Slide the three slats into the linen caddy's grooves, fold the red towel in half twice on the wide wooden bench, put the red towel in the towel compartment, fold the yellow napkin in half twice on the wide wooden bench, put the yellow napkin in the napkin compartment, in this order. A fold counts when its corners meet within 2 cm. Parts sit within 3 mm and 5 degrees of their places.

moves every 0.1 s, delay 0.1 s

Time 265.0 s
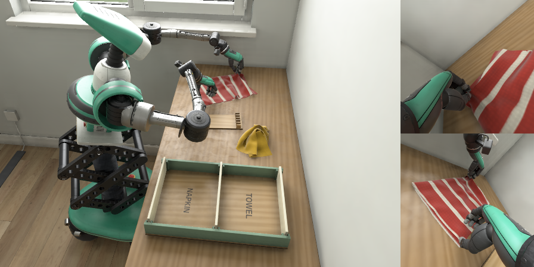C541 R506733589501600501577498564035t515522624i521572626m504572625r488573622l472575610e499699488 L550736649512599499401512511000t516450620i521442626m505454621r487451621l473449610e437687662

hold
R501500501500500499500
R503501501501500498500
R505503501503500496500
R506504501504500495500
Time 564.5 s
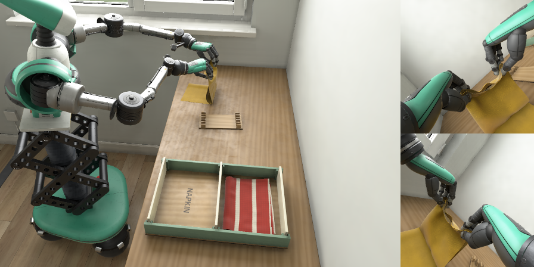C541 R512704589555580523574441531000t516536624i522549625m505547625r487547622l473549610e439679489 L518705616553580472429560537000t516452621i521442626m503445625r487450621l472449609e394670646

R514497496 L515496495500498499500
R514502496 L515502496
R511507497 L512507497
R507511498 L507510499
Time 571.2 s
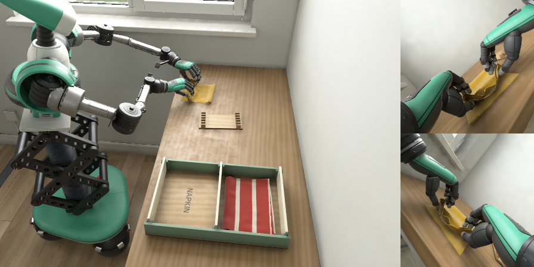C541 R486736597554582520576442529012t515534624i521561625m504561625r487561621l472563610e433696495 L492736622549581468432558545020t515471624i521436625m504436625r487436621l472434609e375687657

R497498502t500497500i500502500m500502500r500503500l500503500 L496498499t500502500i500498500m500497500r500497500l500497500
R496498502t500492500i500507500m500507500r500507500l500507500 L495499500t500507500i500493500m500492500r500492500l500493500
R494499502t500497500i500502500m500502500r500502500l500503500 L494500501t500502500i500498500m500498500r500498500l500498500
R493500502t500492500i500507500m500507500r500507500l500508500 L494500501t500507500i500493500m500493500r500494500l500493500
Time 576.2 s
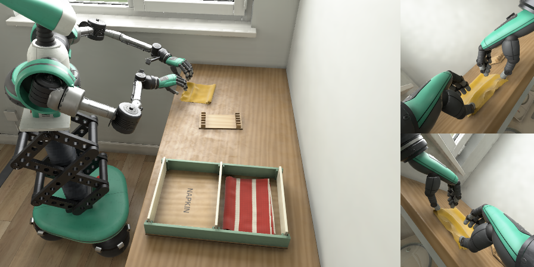C541 R475734599554582520576442529029t515525624i521569625m504569625r487570621l472572610e432698496 L480733623549581468432558545029t515476624i521431625m504431625r487430621l472428609e363684663

R496512500 L497512499
R498508500 L498509499
R500505499 L499505500
R501502498 L501502500
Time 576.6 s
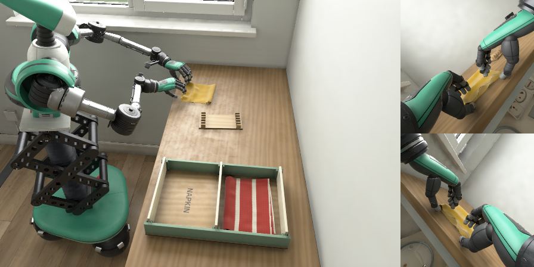C541 R474738599554582520576442529029t515525624i521569625m504569625r487570621l472572610e431700497 L479738623549581468432558545029t515475624i521431625m504431625r487430621l472428609e363686663

R502500497 L503500500
R503500497 L504500500
R504500498t500498500 L504500500
R504500497t499498500 L504500500
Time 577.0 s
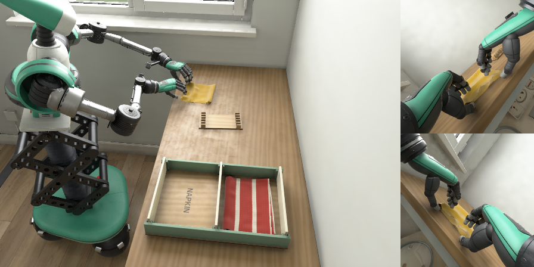C541 R475738598554582520576442529028t515525624i521569625m504569625r487570621l472572610e431699496 L481738623549581468432558545029t515475624i521431625m504431625r487430621l472428609e364687662

R504500497 L504500500
R504500497 L504500500
R504500497t499498500 L504500501
R504501496 L504500501
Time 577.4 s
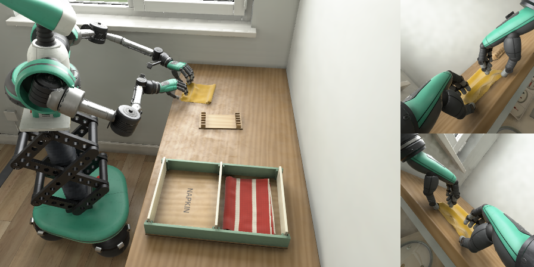C541 R477738597554582520576442529029t515525624i521569625m504569625r487570621l472572610e431699495 L483738623549581468432558545029t515475624i521431625m504431625r487430621l472428609e366687661

R504501497 L504500501t500501500
R503500497t499498501 L504500500
R503500498e502497499 L504500500
R502500499t499497501 L503500500
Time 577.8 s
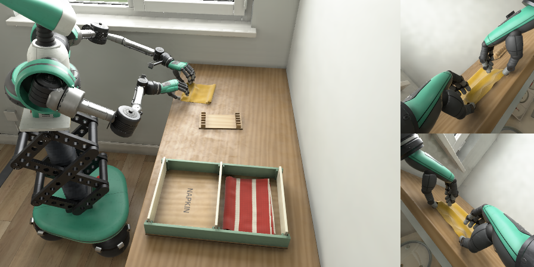C541 R478738596554582520576442529029t515525624i521569625m504569625r487570621l472572610e432699493 L484738623549581468432558545029t515475624i521431625m504431625r487430621l472428609e367687661

Lt500501501
R501501500
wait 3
R500499500 L500499500
R500497500t498497500 L499497500t500502500
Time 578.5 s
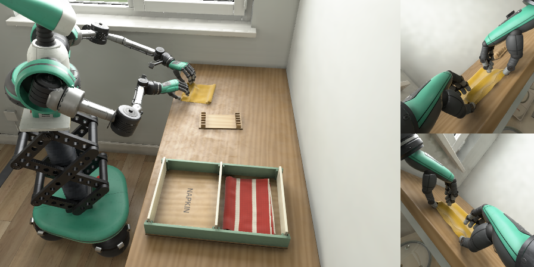C541 R478737595554582520576442529030t515524625i521569625m504569625r487570621l472572610e432698493 L484737623549581468432558545029t515476625i521431625m504431625r487430621l472428609e367687661

R499494501 L498494501
R497490502t499499500 L497490501t500500499
R498486503t501501500 L498487500
R500485503t501502500 L501485499t500499500
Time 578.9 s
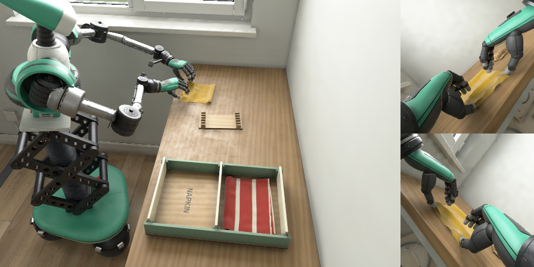C541 R478733596554582520576442529031t514523625i521569625m504569625r487570621l472572610e432697494 L484733623549581468432558545030t515476624i521431625m504431625r487430621l472428609e366684662

R502486502 L504485499
R505487502e504492501 L506487498
R508490501 L509490498
R511493501 L512492498
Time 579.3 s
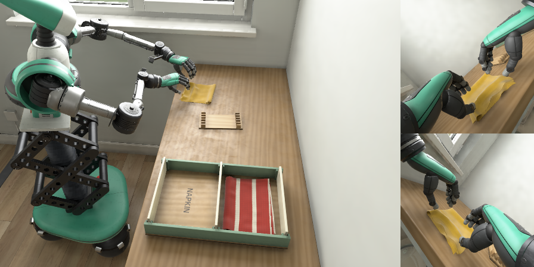C541 R481728597554582520576442529030t514524625i521569625m504569625r487570621l472572610e434695494 L487728623549581468432558545030t515476625i521431625m504431625r487430621l472428609e368681662

R514496500 L513496498
R515497500 L513498497
R514499499 L512499498
R511499499 L511499498
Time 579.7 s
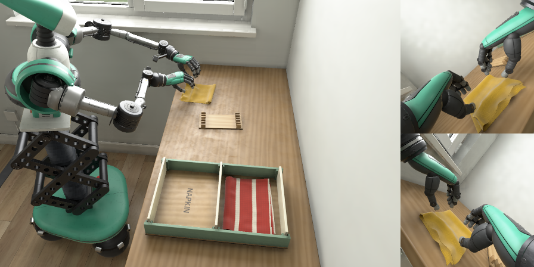C541 R486727597554582520576442529030t514524625i521569625m504569625r487570621l472572610e434693495 L492727622548581468432558545030t515476625i521431625m504431625r487430621l472428609e373681660

R507500499 L508499499
R504500500 L504499499
R502500500
hold
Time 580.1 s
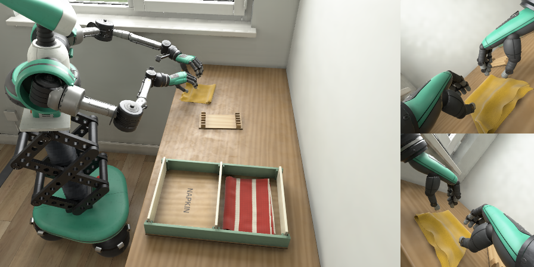C541 R489727597554582520576442529030t514524625i521569625m504569625r487570621l472572610e434693495 L494727622549581468432558545030t515476625i521431625m504431625r487430621l472428609e376681658

L500500500
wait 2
R501500500 L501500499
R504500499 L504500499500499500500
R507500498501499499500 L507500498500498500500
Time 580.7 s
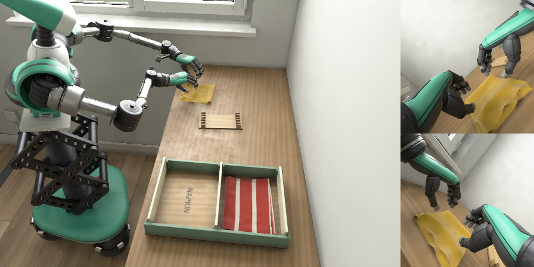C541 R489727597554582520576442529030t514524625i521569625m504569625r487570621l472572610e434693495 L495727621549581468432558544030t515476625i521431625m504431625r487430621l472428609e376682658

R511500496e502496496 L510500497500497499500
R514501495501498499500 L513501496499496499500
R516501496 L515501495499496499500
R516500496500498499500 L516501497500496499500
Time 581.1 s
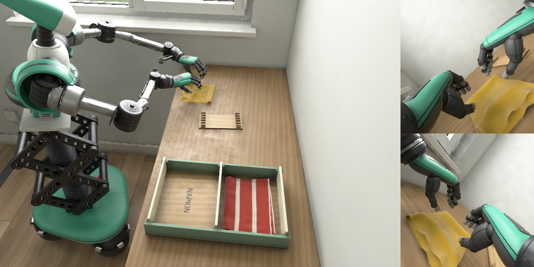C541 R495728595555581523575441530030t514524625i521569625m504569625r487570621l472572610e435692493 L501728620551581470430559540030t515476625i521431625m504431625r487430621l472428609e380683655

R516499495500497498500 L515500497500496498500
R516500495 L515500496500495498500
R515501495501498499500 L515501496499495499500
R515501496501498499500 L516501496499496499500
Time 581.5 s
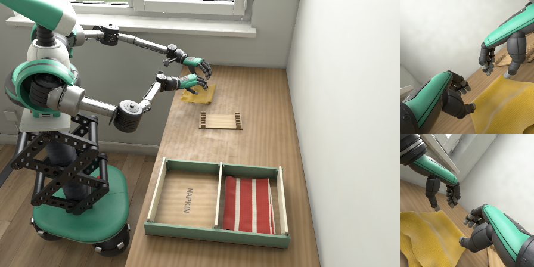C541 R503728593555579525572439533030t514524625i521569625m504569625r487570621l472572610e435692492 L508728619555579473429561535030t515476625i521431625m504431625r487430621l472428609e385685651

R516502496501498499500e501496499 L515501496500496499500
R516502497501498498500 L515501496500496498500
R515503497501498498500 L514502496499496498500
R511508497 L512508497500497499500
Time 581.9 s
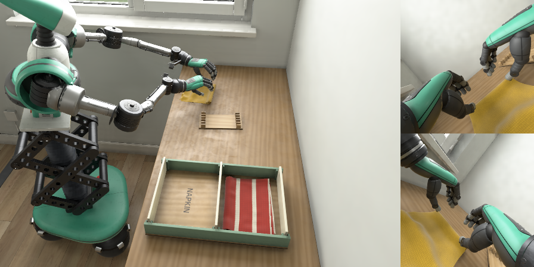C541 R509729592556578527570437534030t514524625i521569625m504569625r487570621l472572610e435691492 L514729617557578475428563531030t515476625i521431625m504431625r487430621l472428609e389687645

R509511498500499500500 L510511498500498500500
R506512499 L507512498
R504510499 L504510499
R502507499 L501508499
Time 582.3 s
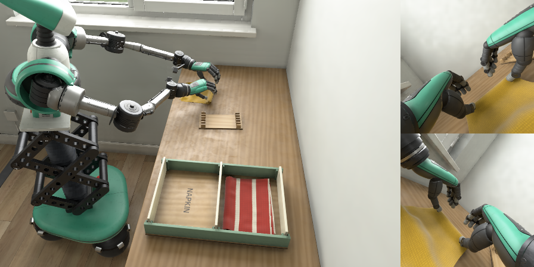C541 R512735592556578528570438535030t514524625i521569625m504569625r487570621l472572610e434693493 L518734617558578476428563529030t515476625i521431625m504431625r487430621l472428609e393690639

R500504499 L501505499
R500502499 L501502499
hold
R501500500 L501500500
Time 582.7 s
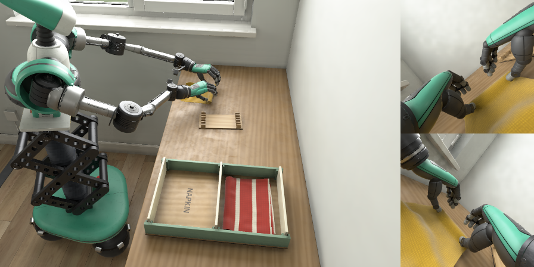C541 R513736591556578528570437535030t515524625i521569625m504569625r487570621l472572610e434693494 L518735616558578476428563530030t515476625i521431625m504431625r487430621l472428609e393691638

R502499500 L502499500
R503499499 L503499499
R504499499 L504499499
R504500499 L504499499
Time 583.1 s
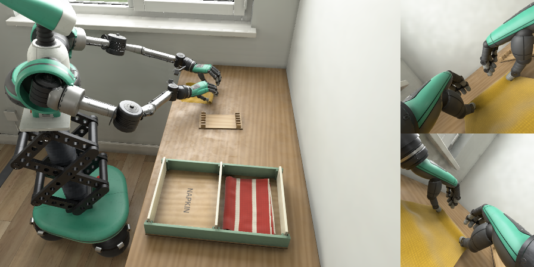C541 R514736591556578528570437535030t515524625i521569625m504569625r487570621l472572610e434693494 L519735616558578476428563530030t515476625i521431625m504431625r487430621l472428609e395691636

R504500499 L504499500
R503499499 L504499499
R503499500 L504500499
R503499499 L504500499
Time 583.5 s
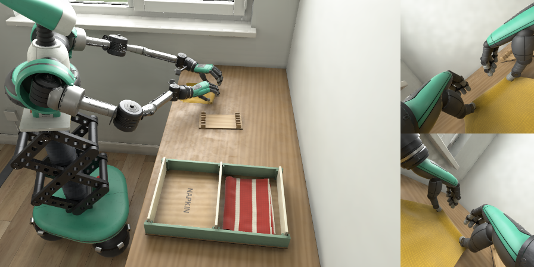C541 R516736591556578528570437535030t515524625i521569625m504569625r487570621l472572610e434693495 L521735616558578476428563530030t515476625i521431625m504431625r487430621l472428609e397691633

R503500499 L503500498
R503500498 L502500499
R502499499
L501500500
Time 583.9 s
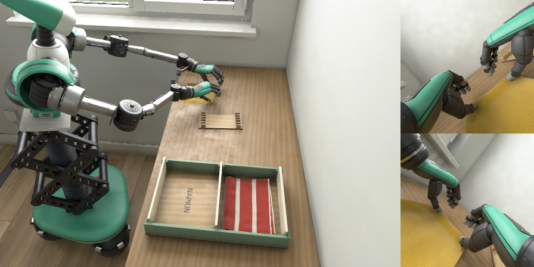C541 R517735591556578528570437535030t515524625i521569625m504569625r487570621l472572610e434693495 L522735616558578476428563530030t515476625i521431625m504431625r487430621l472428609e398690631

hold
R500498500 L500497500
R500496500 L500495500
R500492500 L500491500
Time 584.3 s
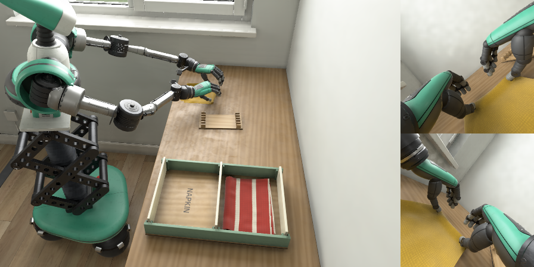C541 R517734591556578528570437534030t515524625i521569625m504569625r487570621l472572610e434693495 L523734615558578476428563529030t515476625i521431625m504431625r487430621l472428609e398690631

R499489500e504492496 L500488499
R497486501 L497485500
R494486502 L493486502
R490488502500501500500 L489489504500502500500
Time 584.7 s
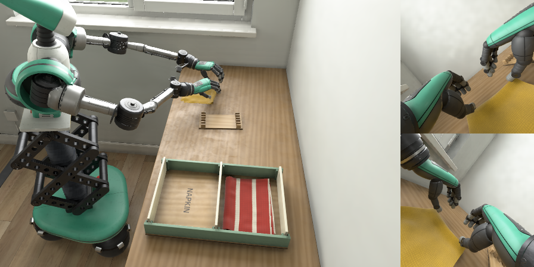C541 R516730591556578528570437534030t515524625i521569625m504569625r487570621l472572610e436690493 L522729616558578476428563529030t515476625i521431625m504431625r487430621l472428609e396687637

R486492502500502501500 L486494504500503500500
R483497504 L484498504501503501500
R483498504499501501500 L484499503501504501500
R483498504499502501500 L484499503500504501500
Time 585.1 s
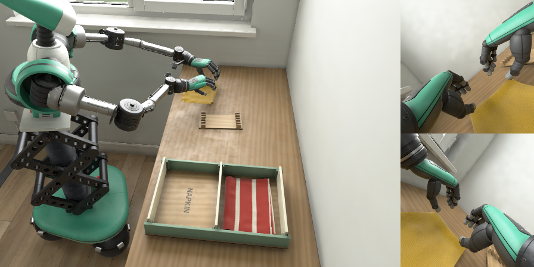C541 R508727592556579526572439533030t515524625i521569625m504569625r487570621l472572610e436690492 L514727617556579474429562534030t515476625i521431625m504431625r487430621l472428609e391685645

R484499504 L483500504500503501500
R484500504500501501500e500499501 L483500504500503501500
R484500503500502501500 L483499503500504501500
R484499504499502501500 L483499503500504501500
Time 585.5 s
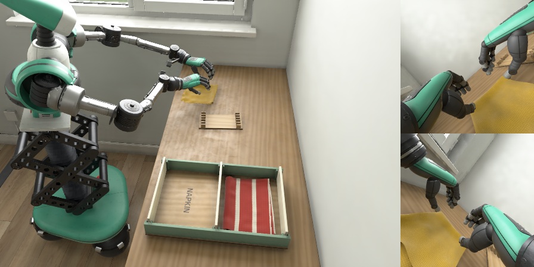C541 R501727594555580524573440531030t515524625i521569625m504569625r487570621l472572610e436690492 L507727619554580472430561538030t515476625i521431625m504431625r487430621l472428609e385684650

R483499505 L484499503501503501500
R483499504500501501500 L484499504501503501500
R483499504500502501500 L484498504500503501500
R484499504499502501500 L484499504500504501500
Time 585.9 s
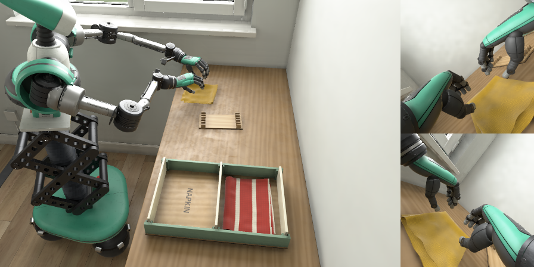C541 R495727595555580523575441530030t515524625i521569625m504569625r487570621l472572610e435692493 L501727620552580471431559541030t515476625i521431625m504431625r487430621l472428609e380683655

R484499504 L485499504500504501500
R485500503500501501500e500500503 L486499504500503501500
R488499502500502501500 L487499503500502501500
R491499501 L491500502500502501500
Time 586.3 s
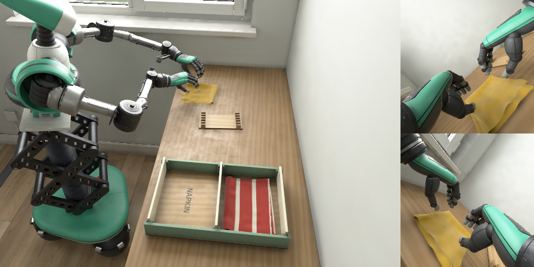C541 R489727596555581521576442529030t515524625i521569625m504569625r487570621l472572610e435692494 L494727622549581468432559544030t515476625i521431625m504431625r487430621l472428609e375682658

R494500501 L495500501
L498499500
L499499500
hold
hold
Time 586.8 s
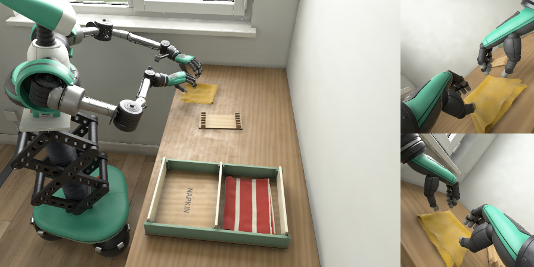C541 R487727597554581521576442529030t515524625i521569625m504569625r487570621l472572610e434693494 L493727622548581468432558545030t515476625i521431625m504431625r487430621l472428609e374681659

R500500499
R501501498
R502504497
R503506496
R504507495
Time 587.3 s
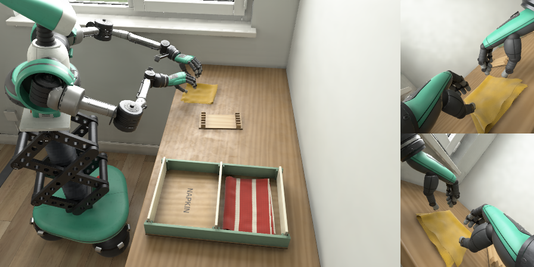C541 R488729596554581521576442529030t515524625i521569625m504569625r487570621l472572610e434693493 L493727622548581468432558545030t515476625i521431625m504431625r487430621l472428609e374681659

R503506494
R502506495
R502507497
R501508499
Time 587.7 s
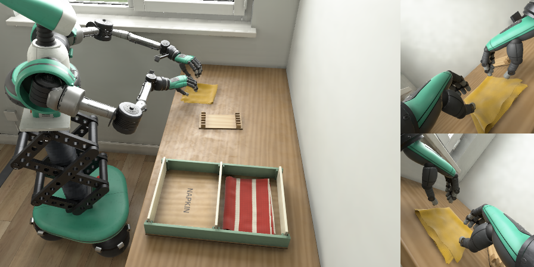C541 R489731594554581521576442529030t515524625i521569625m504569625r487570621l472572610e434694492 L493727622548581468432558545030t515476625i521431625m504431625r487430621l472428609e374681659

R500509499
R500508499
R500508500
R500506500
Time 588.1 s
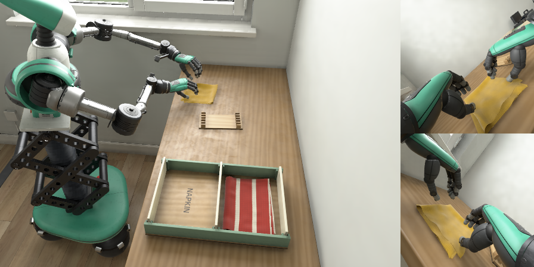C541 R489735593554581521576442529030t515524625i521569625m504569625r487570621l472572610e433696492 L493727622548581468432558545030t515476625i521431625m504431625r487430621l472428609e374681659

R500503500
R499501500
R498500500e502497501
R497499501
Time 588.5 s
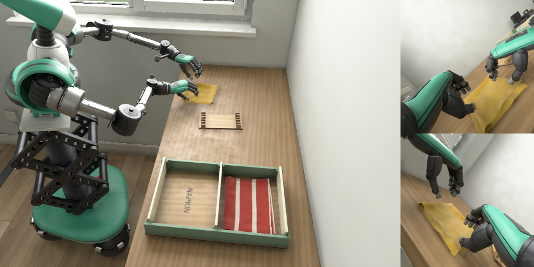C541 R489737594554581521576442529030t515524625i521569625m504569625r487570621l472572610e433696492 L493727622548581468432558545030t515476625i521431625m504431625r487430621l472428609e374681659

R498499501
R497500502
R497500501
R497500501
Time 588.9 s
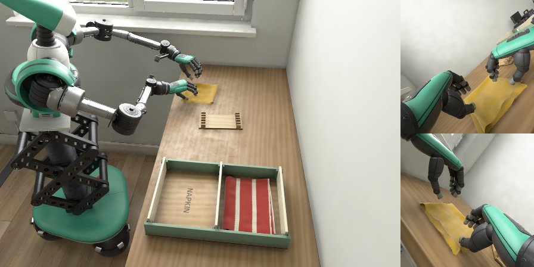C541 R488736594554581521576442529030t515524625i521569625m504569625r487570621l472572610e433696493 L493727622548581468432558545030t515476625i521431625m504431625r487430621l472428609e374681659

R497500501
hold
hold
R500499500
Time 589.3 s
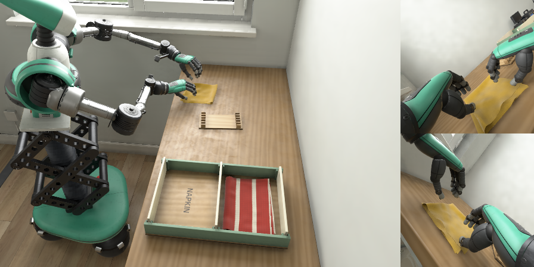C541 R487736595554581521576442529030t515524625i521569625m504569625r487570621l472572610e433696493 L493727622548581468432558545030t515476625i521431625m504431625r487430621l472428609e374681659

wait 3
L499501499
L498502499
L496504498
L495505497
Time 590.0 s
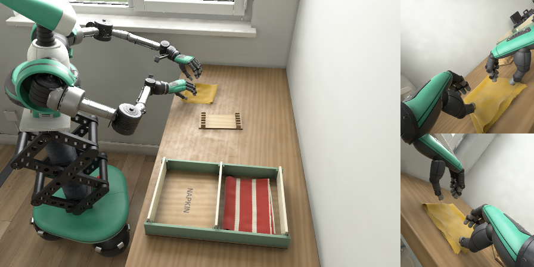C541 R487736595554581521576442529030t515524625i521569625m504569625r487570621l472572610e433696493 L492728621549581468432558545030t515476625i521431625m504431625r487430621l472428609e374682659

L494507497
L494508497
L495509497
L497508498
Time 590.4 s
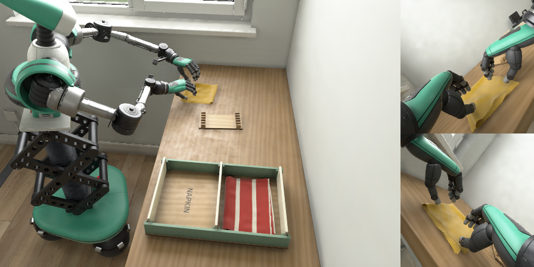C541 R487736595554581521576442529030t515524625i521569625m504569625r487570621l472572610e433696493 L489732620548581468432558545030t515476625i521431625m504431625r487430621l472428609e372684660

L498509498
L500508499
L500507500
L500504500
